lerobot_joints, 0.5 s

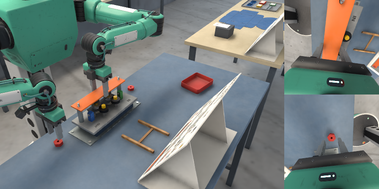R joints 83 62 -94 129 80 -85 -22, 439 -263 63, 1 -1 -100, -100 0 -1, 42. L joints 85 16 -85 111 86 -95 5, 455 -32 129, 1 0 -100, 100 1 1, 55. Torso joints 628. Base. Camera 1102 -624 713, -48 66 -57, 81 59 -1
{"right_j1.pos": 83.2, "right_j2.pos": 61.5, "right_j3.pos": -93.8, "right_j4.pos": 128.9, "right_j5.pos": 80.4, "right_j6.pos": -84.9, "right_j7.pos": -22.2, "right_grip.pos": 38, "left_j1.pos": 85.4, "left_j2.pos": 15.6, "left_j3.pos": -85.1, "left_j4.pos": 110.7, "left_j5.pos": 86.5, "left_j6.pos": -95.0, "left_j7.pos": 5.2, "left_grip.pos": 50, "t1.pos": 627.5, "forward.pos": 0.0, "left.pos": 0.0, "turn_left.pos": 0.0}

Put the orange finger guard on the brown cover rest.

{"right_j1.pos": 83.2, "right_j2.pos": 61.6, "right_j3.pos": -93.8, "right_j4.pos": 128.9, "right_j5.pos": 80.4, "right_j6.pos": -84.9, "right_j7.pos": -22.2, "right_grip.pos": 38, "left_j1.pos": 87.7, "left_j2.pos": 15.4, "left_j3.pos": -82.6, "left_j4.pos": 110.3, "left_j5.pos": 89.7, "left_j6.pos": -97.1, "left_j7.pos": 5.2, "left_grip.pos": 40, "t1.pos": 627.6, "forward.pos": 0.0, "left.pos": -0.1, "turn_left.pos": 0.0}
